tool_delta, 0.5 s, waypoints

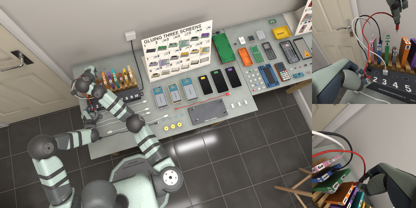R -303 1029 435, 22 97 14, -28 -8 96, 0, tips 13 33 103, 14 47 104, 5 37 56, -8 35 50. L -324 1145 273, 30 79 54, 88 0 -48, 0, tips 14 -32 104, 14 -46 105, 6 -38 52, -8 -36 47. Base. Camera 1253, 2 96 26, 100 -2 0

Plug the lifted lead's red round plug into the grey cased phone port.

R498499500499501500500t501503499i500498499m500500500r500500501 L501501500501499500500t504475488i503522489m500500500r500500500 B500499500
